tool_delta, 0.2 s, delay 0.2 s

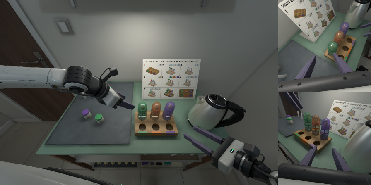R 261 467 195, -47 47 75, 85 1 53, 63. L -61 371 312, 44 82 36, 64 0 -77, 72. Base. Head 12 44. Camera 557, 0 69 72, 100 0 0

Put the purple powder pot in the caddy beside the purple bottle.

R500500500 L429430475513482478500 B500500500 E499500
